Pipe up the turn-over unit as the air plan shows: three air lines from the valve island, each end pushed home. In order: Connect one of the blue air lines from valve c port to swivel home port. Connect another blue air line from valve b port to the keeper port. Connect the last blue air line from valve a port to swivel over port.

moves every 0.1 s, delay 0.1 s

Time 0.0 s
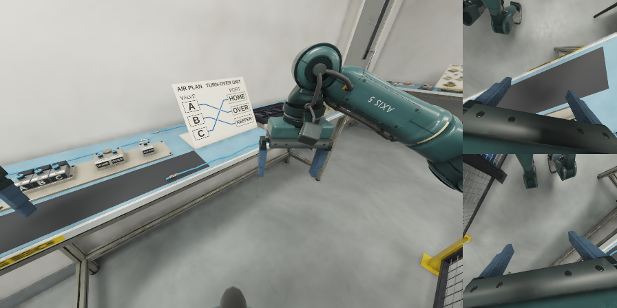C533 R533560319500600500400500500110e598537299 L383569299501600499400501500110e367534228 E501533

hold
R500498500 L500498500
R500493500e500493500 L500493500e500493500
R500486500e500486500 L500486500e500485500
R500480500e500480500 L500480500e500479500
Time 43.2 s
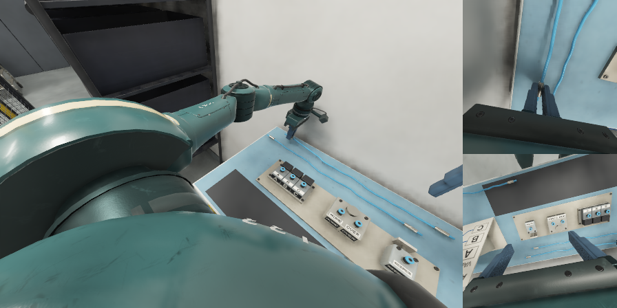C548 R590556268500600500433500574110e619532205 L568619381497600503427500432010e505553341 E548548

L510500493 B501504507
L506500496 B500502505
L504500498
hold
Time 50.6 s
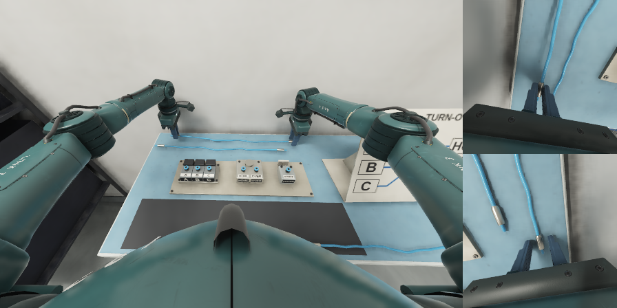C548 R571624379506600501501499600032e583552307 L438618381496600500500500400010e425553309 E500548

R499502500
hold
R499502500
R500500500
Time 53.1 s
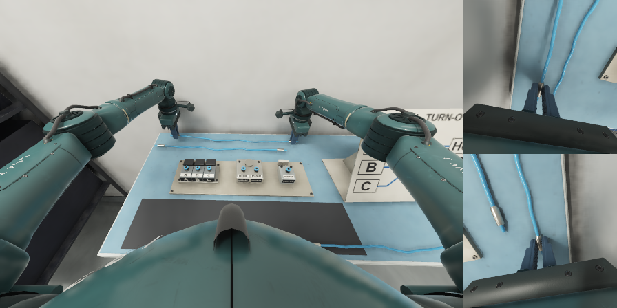C548 R571624379506600501501499600010e582553307 L438618381496600500500500400010e425553309 E500548

R488489500503502502500 L500488501504497500500
R485487499503502503500 L502487501505496499500
R483486497503503504500 L504487500505495498500
R481486495504504505500 L505489498506494498500
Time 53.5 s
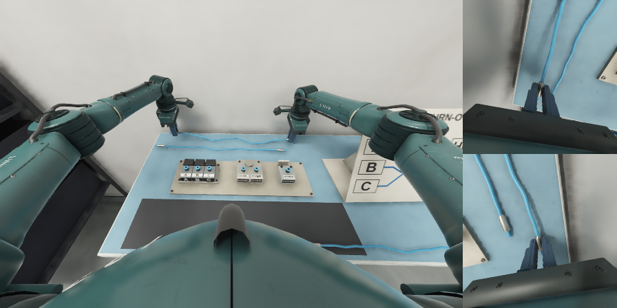C548 R566620379503600504503496600010e585551307 L438614382496600506504506400010e420551308 E500548

R480487493504504506500 L506491495505494497500
R480488492503503507500 L507493493505495495500
R480489491503503507500 L509495491504496494500
R479490489503502507500 L510496490503496493500
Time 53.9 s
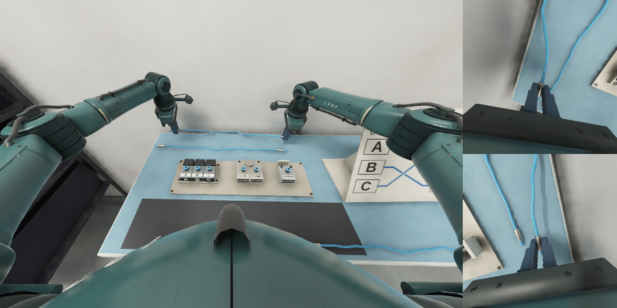C548 R558615376495599509509491599010e592548304 L441609380500599514513514402010e411551304 E500548

R479490489504501507500 L511496489503497493500
R481490488503500508500 L511497488503498493500
R481491488503499508500 L513497488503500492500
R481492487503498508500 L514496487503501491500
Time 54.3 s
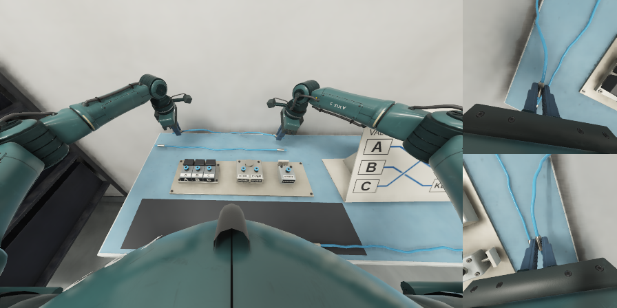C548 R549610372485598515513487598010e598548301 L445608375509598519520517403010e404553300 E500548

R481491487503497508500 L514496487503502491500
R482490487503496508500 L515495487503503491500e485501489
R482492485503496510500 L516496486503503489500
R480493483503497512500 L516497486503503488500
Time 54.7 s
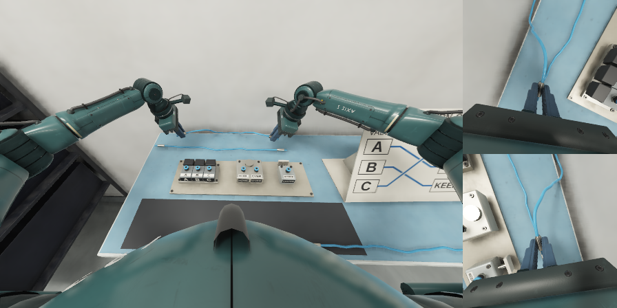C548 R542606367475595518511484598010e603548298 L451606371520595523520519404010e398554295 E500548

R477493482503497513500 L517497485503502486500
R474493482503497514500 L518495484503501485500
R475493481502498516500 L519494483503500484500
R477492480501499517500 L521493483503500483500
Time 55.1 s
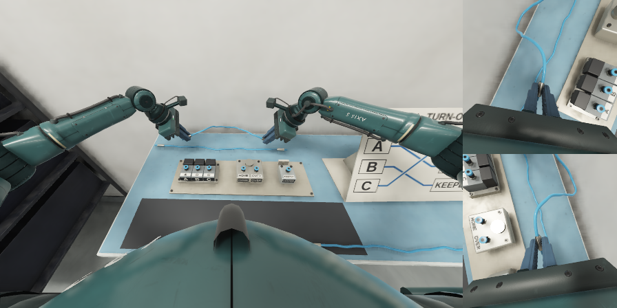C548 R531602358455587521509481598010e608551293 L459604363541587527521520404010e391557289 E500548

R479490479501500518500e513507485 L520491484503499482500
R480489479501501518500 L517489485503498482500
R482487480501502518500 L515486485503497482500
R483485481500503519500 L514485485503496482500
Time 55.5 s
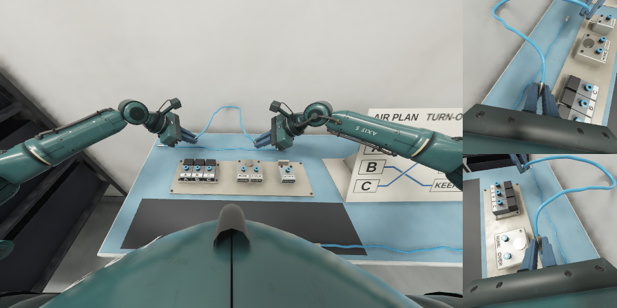C548 R522598349434572523514482597010e614555287 L468600356561572532528518406010e386561281 E500548

R485484483500504519500 L513484486503495482500
R488485485500505518500 L511485488502495483500
R493491491500503511500 L506491493501497489500
hold
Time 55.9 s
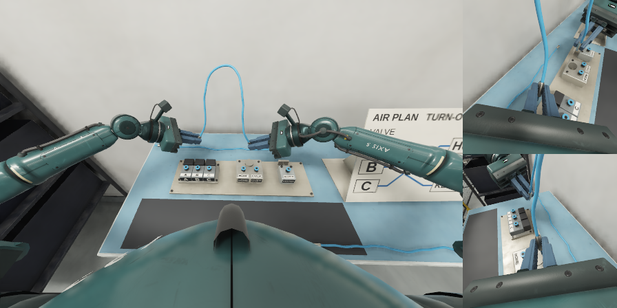C548 R516592342419551527525487596010e619559279 L473593350575553540539513409010e381564273 E500548

L501500501
hold
L500500500
hold
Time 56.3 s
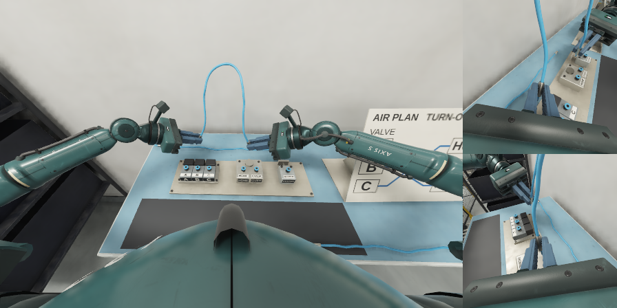C548 R515591341417548528526488596010e619560278 L474592350577550540540512409010e381565272 E500548

hold
hold
hold
hold
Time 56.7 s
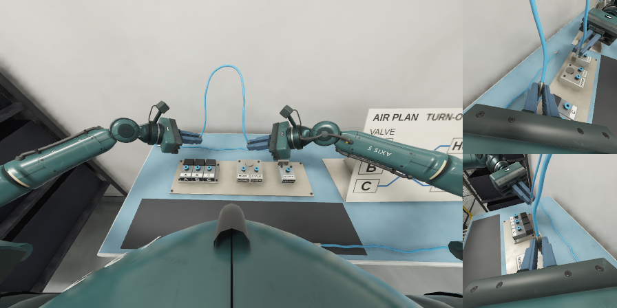C548 R515591341417548528525488596010e619560279 L474592350577550540540512409010e381565272 E500548

hold
hold
hold
hold
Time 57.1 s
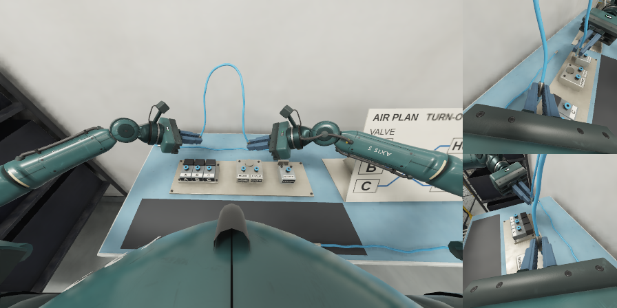C548 R515591341417548528525488596010e619560279 L474592350577550540540512409010e381565272 E500548

hold
hold
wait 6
R499497499500501502500 L501497499501499498500
R498493498500502505500 L501493499502498495500
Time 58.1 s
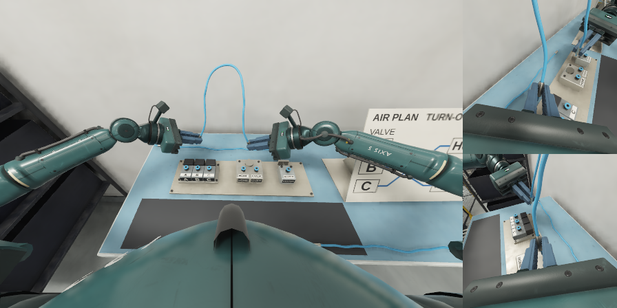C548 R515591341417548528525488596010e619560279 L474592350577550540540512409010e381565272 E500548

R498490495499504509500 L502490498502497492500
R497488494499505511500 L503489497502495489500
R497486494500505512500 L502488496503494487500
R497486493500506513500 L501487496503494487500
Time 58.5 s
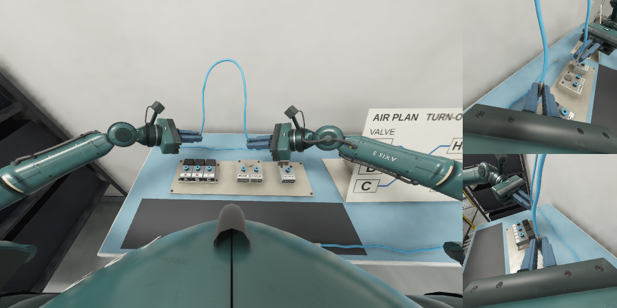C548 R514588340414541531531492595010e620561275 L474589349579542544544510411010e380566269 E500548

R498486494500507514500 L502487496502494487500
R499487496500507513500 L502487496502494487500
R500486497500506512500 L501487496502494488500
R499486498500507512500 L499486497503494488500
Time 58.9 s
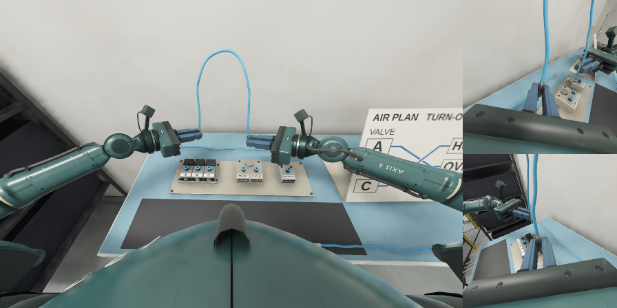C548 R513581337411522541542500591010e622564270 L475583347581522554555503416010e378567264 E500548

R501488500500508511500 L500485498503494488500
R502489502500508511500 L500484499503493488500
R503490503500508510500 L500481500503493489500
R503491504501509509500 L499480501504494490500
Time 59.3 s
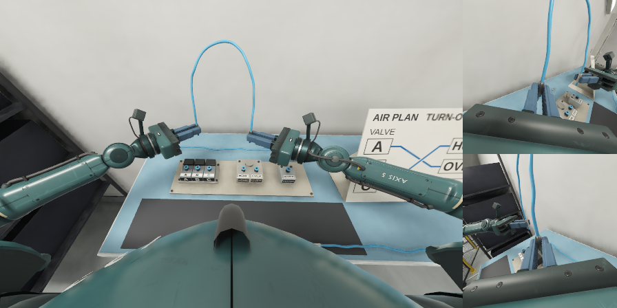C548 R514576337414507551551508586010e623566268 L475576346578505562563496422010e377569261 E500548

R503493504502509508500 L499483501504494491500
R503495504501509507500 L500487500503493492500
R502497503501509506500 L499489499503493493500
R502499503501510505500 L498493498503493494500
